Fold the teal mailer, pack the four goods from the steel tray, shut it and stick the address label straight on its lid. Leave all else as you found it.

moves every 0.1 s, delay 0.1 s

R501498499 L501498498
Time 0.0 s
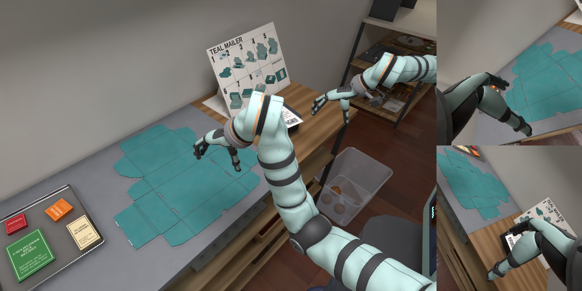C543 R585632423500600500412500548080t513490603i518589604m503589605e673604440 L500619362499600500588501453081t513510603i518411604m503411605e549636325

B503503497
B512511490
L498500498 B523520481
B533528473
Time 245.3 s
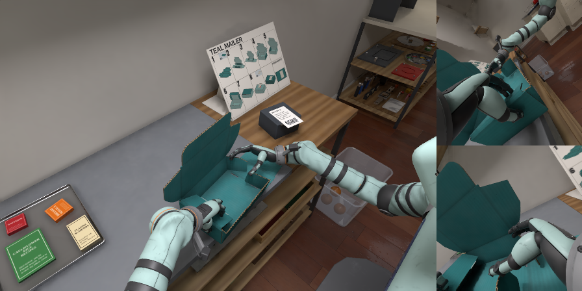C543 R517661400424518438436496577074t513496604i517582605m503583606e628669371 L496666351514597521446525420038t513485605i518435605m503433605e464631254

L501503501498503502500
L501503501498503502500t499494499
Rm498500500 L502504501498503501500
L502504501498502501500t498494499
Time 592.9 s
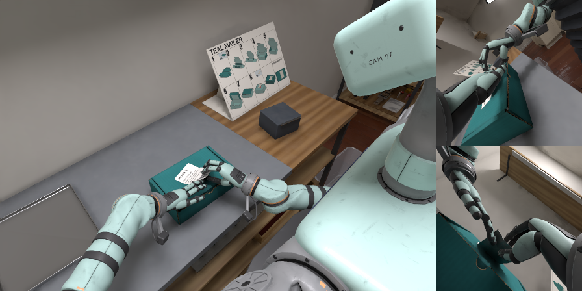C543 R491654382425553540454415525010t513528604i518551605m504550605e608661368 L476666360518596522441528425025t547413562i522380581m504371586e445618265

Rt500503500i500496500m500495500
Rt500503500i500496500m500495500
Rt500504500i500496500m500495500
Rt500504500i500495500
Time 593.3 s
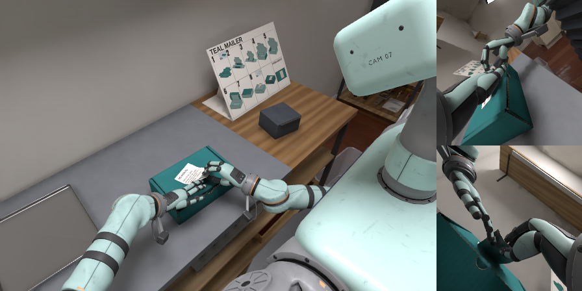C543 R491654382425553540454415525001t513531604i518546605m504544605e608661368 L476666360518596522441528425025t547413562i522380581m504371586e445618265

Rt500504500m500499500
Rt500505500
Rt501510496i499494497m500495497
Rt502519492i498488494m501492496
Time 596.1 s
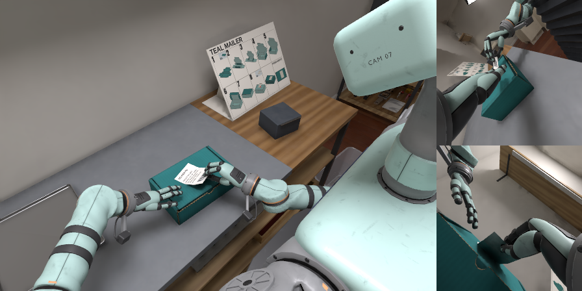C543 R491653383425553540454415525000t514535604i518542605m506542605e608661369 L455665358505598517427515433025t547413562i522380581m504371586e442613267

L488501511501501505500
L493502506
Rt503524488i498486493m498489493 L498502502501500502500
L500502500
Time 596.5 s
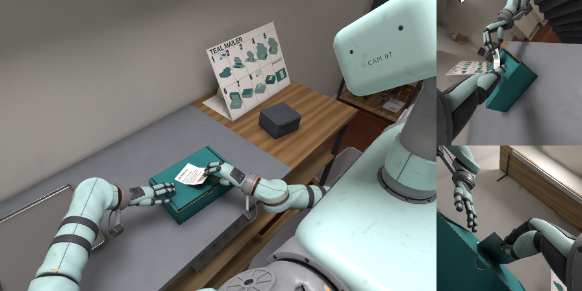C543 R491653383425553540454415525000t514535604i518542605m506542605e608661369 L450666361500598517426512434025t547413562i522380581m504371586e443614270

L501502500
L501503500
L500503500
L500502501
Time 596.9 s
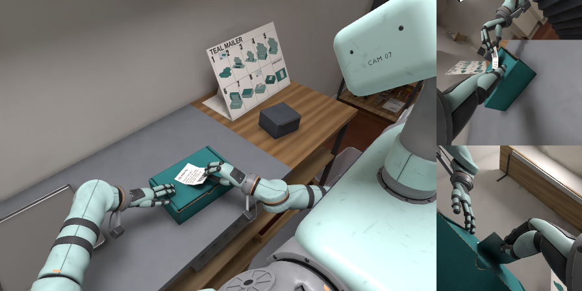C543 R491653383425553540454415525000t514535604i518542605m505542605e608661369 L450668361500598518426512434025t547413562i522380581m504371586e443615270

L501502501
hold
L501499500m500501501
Lm500501502
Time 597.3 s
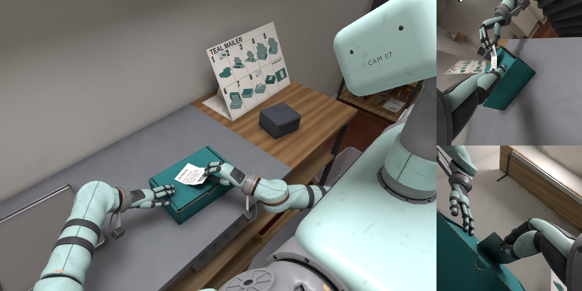C543 R491653383425553540454415525000t514535604i518542605m505542605e608661369 L450669362500598518426512434025t547413562i522380581m504371585e443615271

hold
L501499500
Lm500501501
hold
R500498500 L501500500
R499496500e497500504 L501501500
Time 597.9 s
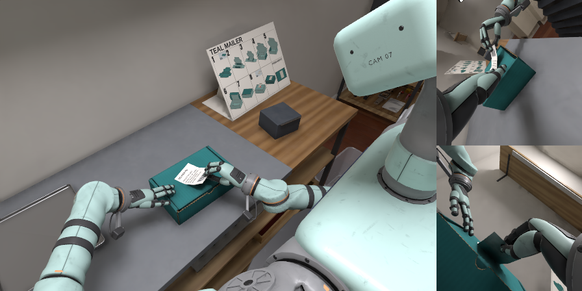C543 R491653383425553540454415525000t514535604i518542605m505542605e608661369 L450669362500598518426512434025t547413562i522380581m504371585e443615271

R499496501 L501501500
R499496501500500501500 L501501500i500499500m500502502
R498496501
R498496501 Li500501501m500503503
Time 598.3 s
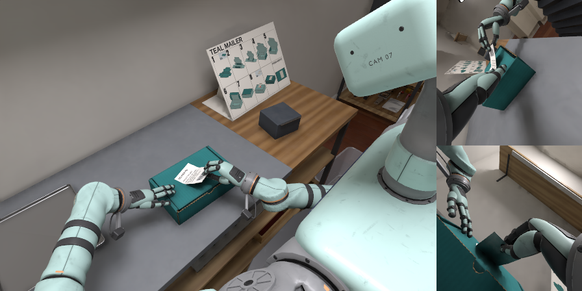C543 R490652383425552540454415525000t514535604i518542605m505542605e607661370 L450669362500598519426513434026t547413562i522378580m504370584e444616271

R498496502 Li501500500
R498496502501500501500 L501500500
R497495502 Li500501501m500503504
R497495502
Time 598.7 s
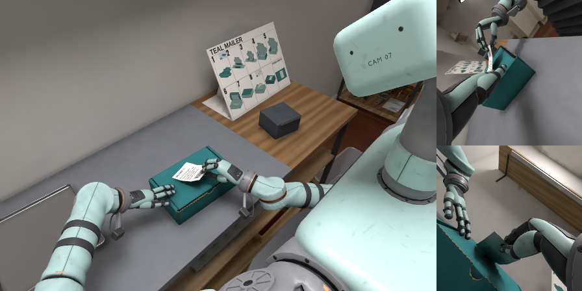C543 R489651384424551541455414524000t514535604i518542605m505542605e605661370 L450669362500598519426513434026t547413562i523378580m504370584e444616271

R498495502 Li499500500
R498496502 Li500501502m499504505
R497496502 Li500502502
R497495502 Li501500500
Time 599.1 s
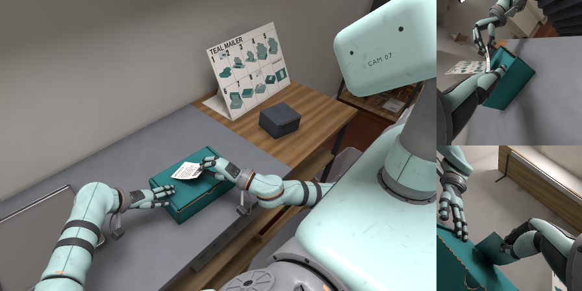C543 R487650385424551541455414524000t514535604i518542605m505542605e604661371 L450669362500598519426513434026t547413562i522378580m504370585e444616271

R497495502 Li500500499m500503504
R497495502 Li500501501m500503503
R498495502
R498494502 Lm500504504
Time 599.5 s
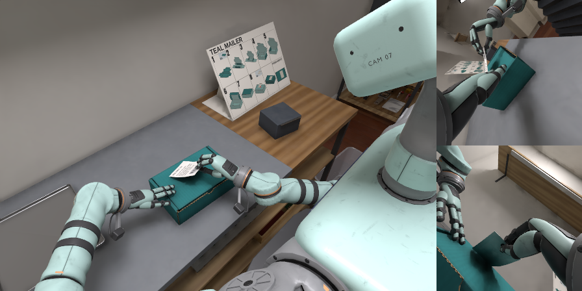C543 R485648385424551541455414524000t514535604i518542605m505542605e602661372 L450669362500598519426513434026t547413562i523379580m504370585e444616271

R499494502 Lm500504505
R499494501 Lm500503503
R499493501
R499493501 Lm500503502
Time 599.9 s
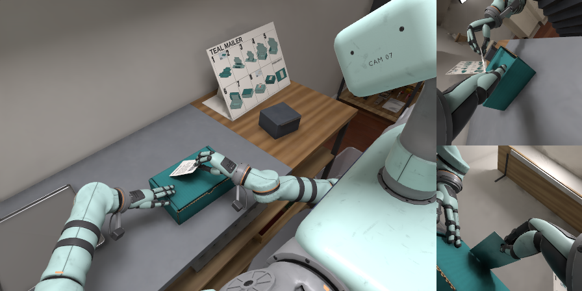C543 R484646386424551541455414524000t514535604i518542605m505542605e600660373 L450669362501598519426513434025t547413562i522379581m504371586e444616271

R500493500 Lm500503502
R501493500 Lm500503502
R501494501 Lm500503502
R501494501500500501500e498499504 Lm500503501
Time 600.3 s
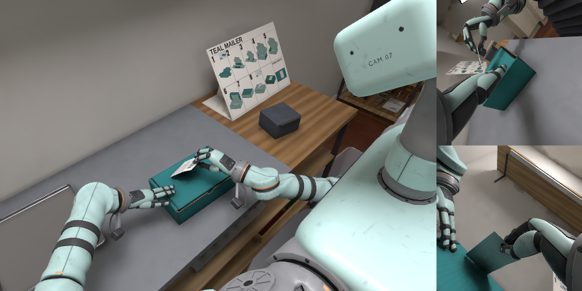C543 R484643386424551541455414524000t514535604i518542605m505542605e599660374 L450669362501598520426514434025t547413562i522379581m504371586e444616271

R501493500501500502500
R501493500 Lm500502500
R501494500 Lm500504501
R501494499501500501500
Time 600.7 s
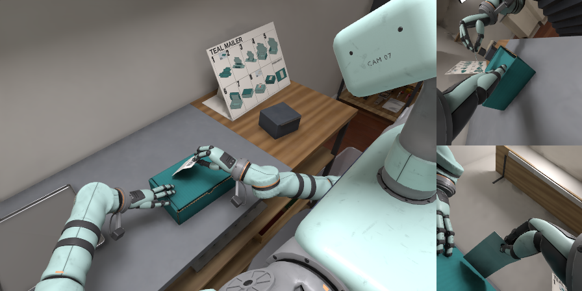C543 R484641386423550541456413523000t514535604i518542605m505542605e599660375 L450669362500598519426513434025t547413562i523379581m504371584e444616271

R501494499501501502500t504525487i498486493
R501495500 Lm500503503
R501495500500500501500 Lm500502504
R501495500
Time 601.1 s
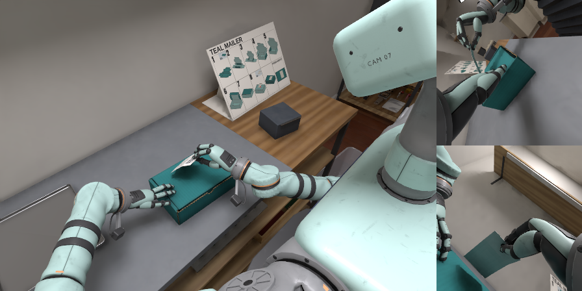C543 R484639386423548542458412523000t514535604i517542605m505541605e598660374 L450669362500598519426513434025t547413562i522379581m503372583e444616271

R501496500501500501500i499485492 Li500501502m500503504
R502496500 Lm500503504
Lm500503505
R501498500
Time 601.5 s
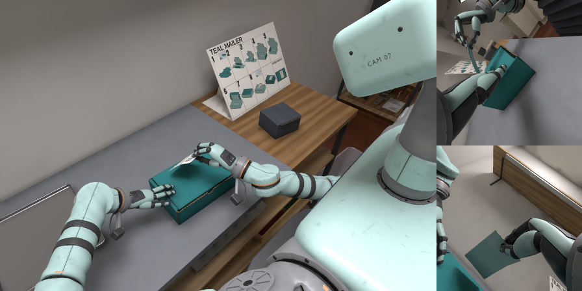C543 R484638386422547542459412522000t514535604i517543605m505541605e598660374 L450669362500598519426513434025t547413562i522379581m503371584e444616271

Lm500504505
Lm500504505
hold
R501499501501502500500
R501500501502504500500t502524488
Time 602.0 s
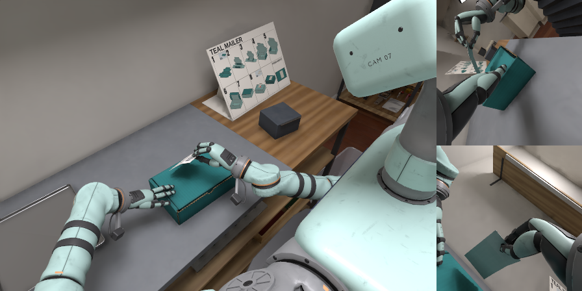C543 R484638386423547543459412522000t514535604i517543605m505541605e598660374 L450669362500598519426513434025t547413562i522379581m503371585e444616271

R501501500502505500500 Li500501500
R501501499502505500500 Li500501500
R501501499502505499500 Li500501500
R501501500502505499500 Li500500499
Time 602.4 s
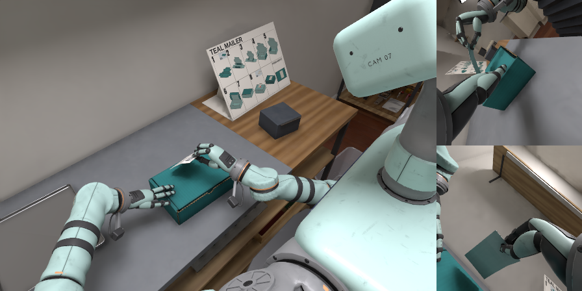C543 R484638386426545550460411522000t514535604i517543605m505541605e597661370 L450669362501598519426513434025t547413562i522380582m503371586e444616271

R500501500503505500500 Li500500498m501503504
R500501500503505500500 Li500500498
R500500500502505499500e496500497 Li501500497
R501501500502505499500 Li501499497m501505505
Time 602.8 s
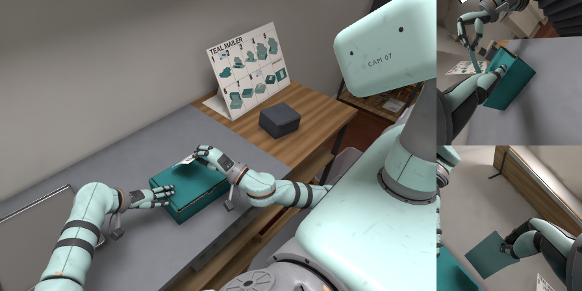C543 R484639387431544557461410522000t514535604i517543605m505541605e595662367 L450669362501598519426514434025t547413562i522380582m504371586e444616271

R501501501502505500500 Li501499496
R501501500502505500500 Li500500498
R501501500502504499500 Li499502502m500503503
R501501500502504499500 L501500500i499501503
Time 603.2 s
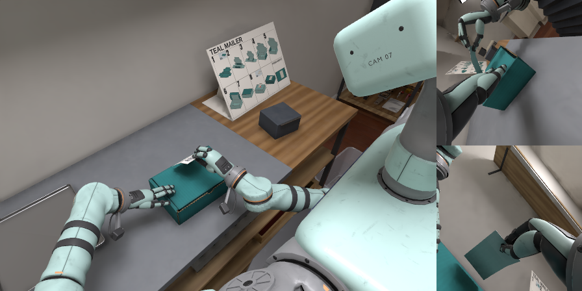C543 R484640387435543563462410522000t514535604i517543605m505541605e593662364 L450669362501598519426513434025t547413562i523380579m504371586e444616271

R501501500501503500500 L501497500
R501502500 L500493500i500501502
R501503500 L500491500i500499500
R501503500m499491495 L499489500i500499500m500501501
